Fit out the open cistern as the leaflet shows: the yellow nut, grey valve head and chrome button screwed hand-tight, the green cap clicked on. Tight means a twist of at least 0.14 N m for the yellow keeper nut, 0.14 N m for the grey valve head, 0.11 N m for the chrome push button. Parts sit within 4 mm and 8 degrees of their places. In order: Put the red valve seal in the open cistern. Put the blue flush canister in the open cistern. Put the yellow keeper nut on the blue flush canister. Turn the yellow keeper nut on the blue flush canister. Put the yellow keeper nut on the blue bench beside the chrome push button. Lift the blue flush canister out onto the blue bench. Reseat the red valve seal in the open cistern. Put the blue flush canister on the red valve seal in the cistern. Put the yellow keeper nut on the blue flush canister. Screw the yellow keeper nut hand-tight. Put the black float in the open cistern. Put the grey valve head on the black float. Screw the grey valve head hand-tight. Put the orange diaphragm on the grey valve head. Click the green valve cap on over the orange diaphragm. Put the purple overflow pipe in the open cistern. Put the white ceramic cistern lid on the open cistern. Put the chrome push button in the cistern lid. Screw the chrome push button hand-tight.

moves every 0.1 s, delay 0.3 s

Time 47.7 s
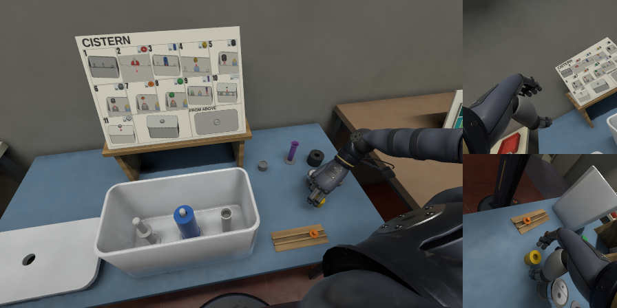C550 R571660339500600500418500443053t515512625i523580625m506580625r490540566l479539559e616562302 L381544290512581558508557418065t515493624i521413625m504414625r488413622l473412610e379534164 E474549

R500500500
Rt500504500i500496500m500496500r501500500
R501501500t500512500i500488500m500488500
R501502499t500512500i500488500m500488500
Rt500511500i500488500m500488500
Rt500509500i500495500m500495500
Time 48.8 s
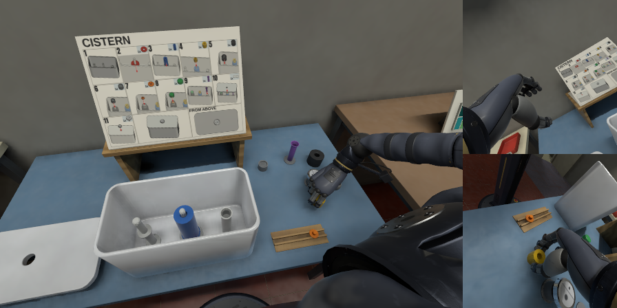C550 R571662338500600500418500443028t515524625i524567626m506568626r490540566l479539559e616563302 L381544290512581558508557419065t515493624i521413625m504414625r488413622l473412610e379534165 E474549

R500492500i498491497m499492497r500500497l500500498
R499483501500499501500i498490497m499491497l500500498
R492472504500494503500r500500497l500500498
R484465507500488504500
R477461511499482505500i499491498r500500497l500501498
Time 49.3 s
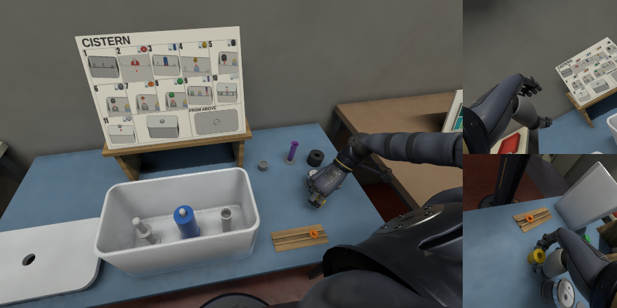C550 R571660338500600500418500443025t515527624i524566625m506567625r491540561l479540556e616561302 L381544290512581558508557419065t515493624i521413625m504414625r488413622l473412610e379534164 E474549

R473463512499479506500
R477470510499482505500
R483479507499487504500m500492497r499501499l500501498
R491489504499493502500
hold
